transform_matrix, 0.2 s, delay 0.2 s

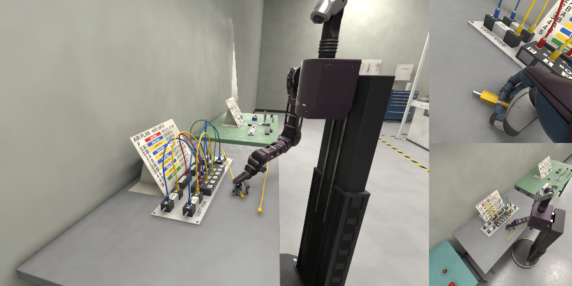R 349 7 -2, -1 31 -95, 100 4 0, 0, tips 15 29 90, 16 45 91, 6 37 55, -8 33 50, -17 33 45. Base. Camera 534 862 541, -7 -95 -31, -100 6 2
matrix: -0.039 0.999 -0.012 0.349 0.951 0.041 0.307 0.007 0.307 0.001 -0.952 -0.002; gripper: 0.000; thumb: 0.015 0.029 0.090; index: 0.016 0.045 0.091; middle: 0.006 0.037 0.055; ring: -0.008 0.033 0.050; little: -0.017 0.033 0.045
base: 0.000 0.000 0.000

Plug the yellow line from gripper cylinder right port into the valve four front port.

matrix: -0.072 0.997 0.005 0.351 0.958 0.068 0.279 0.000 0.278 0.025 -0.960 0.022; thumb: 0.015 0.041 0.084; index: 0.018 0.034 0.084; middle: 0.006 0.037 0.054; ring: -0.009 0.035 0.048; little: -0.017 0.034 0.044
